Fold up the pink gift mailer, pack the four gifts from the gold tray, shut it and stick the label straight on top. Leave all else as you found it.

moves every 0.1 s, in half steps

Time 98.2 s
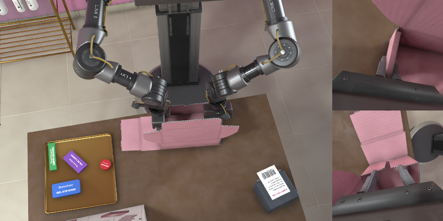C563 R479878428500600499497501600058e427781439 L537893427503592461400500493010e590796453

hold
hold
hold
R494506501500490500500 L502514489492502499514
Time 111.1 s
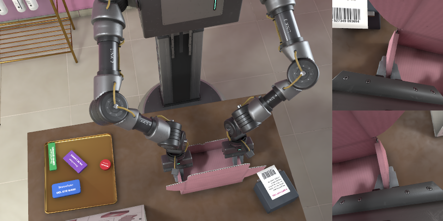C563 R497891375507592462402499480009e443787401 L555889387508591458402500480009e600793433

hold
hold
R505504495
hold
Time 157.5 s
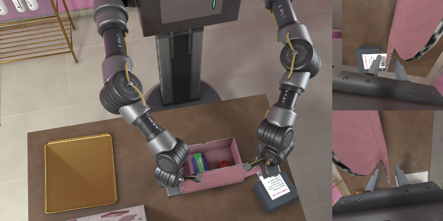C563 R494853357506599511519510402041e457759398 L568853372490599506481492598029e590760424

R500500500
L500500500
hold
hold
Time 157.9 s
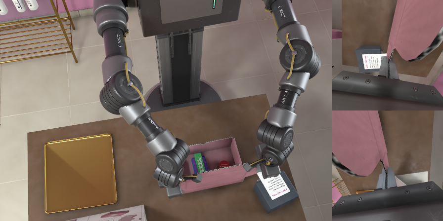C563 R494853357506599511519509402002e457759398 L568853371490599507481491598002e589760424

hold
R500498500
hold
L500498500
hold
R500500502
R500500502
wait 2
R499500506500514502500 L499500506500486498500
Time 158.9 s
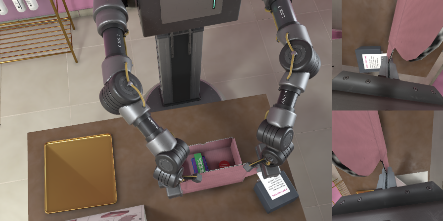C563 R494853357507599511519509402002e457759398 L568853371490599507481491598002e589760423

R498500514500528502500 L496500513497472496500
R499498518498536502500 L493498517495462497500
R499498520498538502500 L491498518495462497500
R501500520500538500500 L491500518493462497500
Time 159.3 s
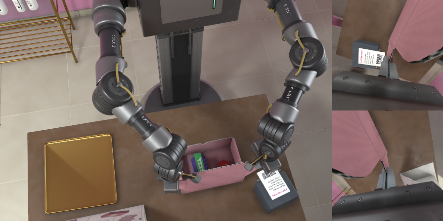C563 R493853360507600507494507400002e451759397 L567852375491600503457494590002e596760425

R501502520500538500500 L491500516494462499500
R504502522500538498500 L491502516492462499500
R504504524499538496500 L490502514490462500500
R504504524499538494500 L489502516490462500500
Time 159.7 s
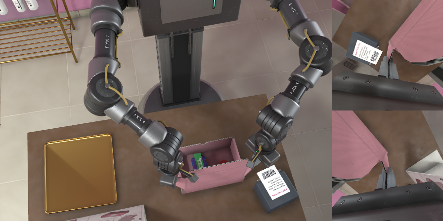C563 R494853364508600501469503405002e444760397 L565853378494600496436499577002e602761427

R504504524499538494500 L489504516490462500500
R506506523499538492500 L489504516488460500500
R506506523498536490500 L489506516488462502500
R508506523498538488500 L489508516488462502500
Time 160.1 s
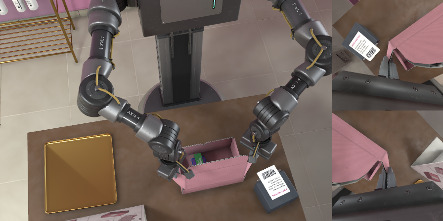C563 R495853368510599493446499416003e438762397 L563853381496599487418504557002e607763429

R508506523500538488500 L489508516488462502500
R510508523500538486500 L488508514488460502500
R510508523497536484500 L488510514488462502500
R510508523497536484500e468516505 L486510515488462502500
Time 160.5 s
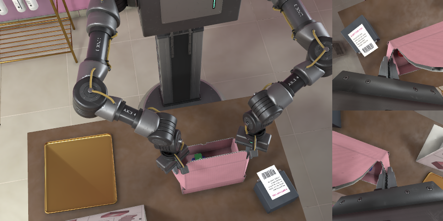C563 R496854371512598485426499433003e433765398 L560854384499597478406507534002e609766430

R512508520497534482500 L486512515489462504500
R512510520495534483500 L486512515489462504500
R514512520495536481500 L486512513487462504500
R513512518494536479500 L486514511487462506500
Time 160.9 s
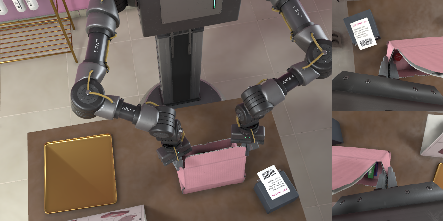C563 R498856375515596475412502453004e431768399 L557855387503595468401506508002e609770430

R513514516494534477500 L487514508487464506500e485506495
R513514516492532477500 L487516508487464508500e478496492
R513512516492532477500 L485516507487464508500e476498490
R513514516492532475500 L485516507488462510500e479516494
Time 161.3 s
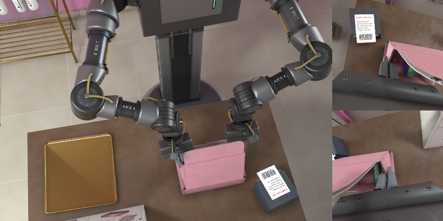C563 R500857378518591463404509474005e430774399 L554857388507591458401500483002e605771429

R513514514490530475500 L487518506486466511500e475514494
R507520517482516479500 L494524511480480503500e476508492
R501526520475502484500 L501528516475496496500e477514496
R498530521470490489500 L503532520472506491500e480532499
